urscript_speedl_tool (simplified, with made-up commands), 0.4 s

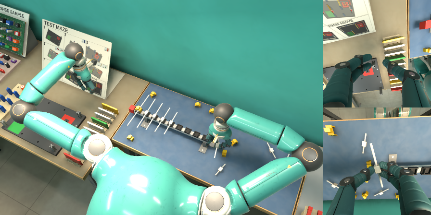R 170 1155 610, 0 100 0, -89 0 45, 8, tips 0 -13 146, 12 12 147, -12 12 146. L -393 1092 880, -1 100 0, 73 1 -68, 24, tips 0 21 145, 12 -20 146, -12 -20 147. Base. Camera 1262, -4 82 57, 100 5 0

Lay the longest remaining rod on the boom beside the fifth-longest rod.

right: speedl(in_tool([-0.038, 0.269, -0.033, -0.01, 0.01, 0.21]), a=5)
right: rq_move(255)
right: set_thumb([0.000, 0.003, -0.002])
right: set_index([0.000, 0.000, 0.000])
right: set_middle([0.000, 0.000, 0.000])
left: speedl(in_tool([0.000, 0.000, 0.000, 0.00, 0.00, 0.00]), a=5)
left: rq_move(205)
left: set_thumb([0.000, 0.000, 0.000])
left: set_index([0.000, 0.000, 0.000])
left: set_middle([0.000, 0.000, 0.000])
set_base([0.000, 0.000, 0.000])
